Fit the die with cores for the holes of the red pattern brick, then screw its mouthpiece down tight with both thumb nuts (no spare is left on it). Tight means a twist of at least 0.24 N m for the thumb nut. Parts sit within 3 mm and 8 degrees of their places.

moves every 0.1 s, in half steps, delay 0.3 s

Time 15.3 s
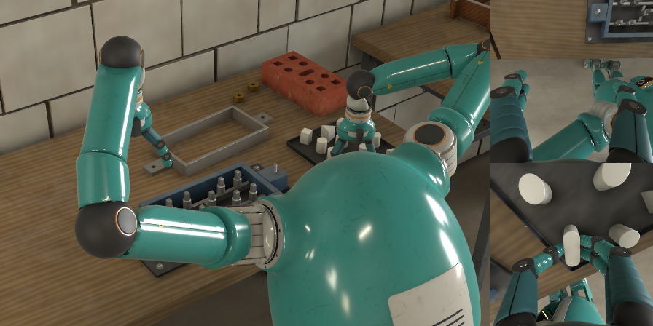C535 R572791664501600500600499508017t500484644i512518646m488518646e645715664 L453717552500600500584500555126t500575645i512426647m488426647e453696487

R482418493500498500500
R467420487500494500500
R454430481500488500500
R439446474498484499500e436470526
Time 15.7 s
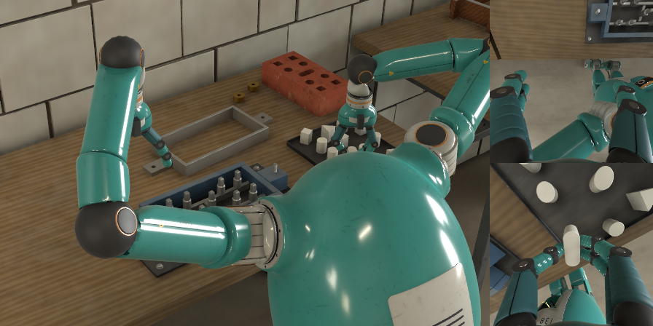C535 R571779663500600501600500508017t500484644i512518646m488518646e646712663 L453717551500600500584500555126t500575645i512426647m488426647e453696487

R428460468498482499500
R422470463500482500500
R420480462500482500500
R419484461499482502500
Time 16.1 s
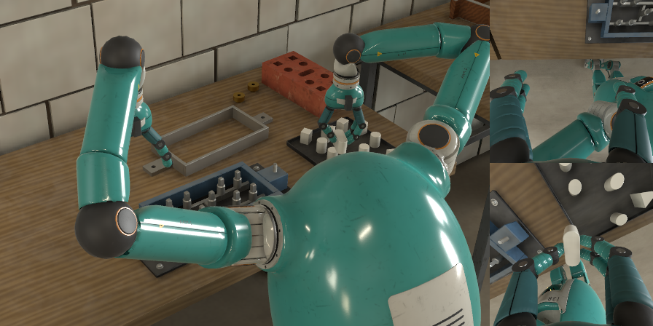C535 R560765658501600500598499517017t500484644i512518646m488518646e636707666 L453717552500600500584500555126t500575645i512426647m488426647e453696487

R419488461499484502500
R419490461500484500500e405482506
R419494461500482500500
R418496462499482502500
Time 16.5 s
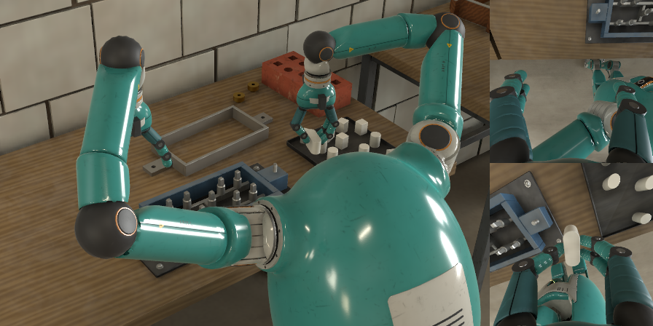C535 R541761649501600500595500532017t500484644i512518646m488518646e611702672 L453717552500600500584500555126t500575645i512426647m488426647e453696487

R418498462499482502500
R418498462502482501500e410492484
R418498462502482501500
R418502462499482502500
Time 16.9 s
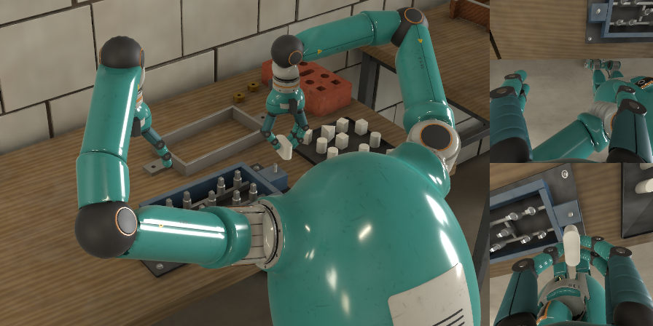C535 R523760641501600500590499544017t500484644i512518646m488518646e591701672 L453717552500600500584500555126t500575645i512426647m488426647e453696487

R419508463499482502500
R421510465500486503500
R419512463502490501500e423506461
R427520467500494500500
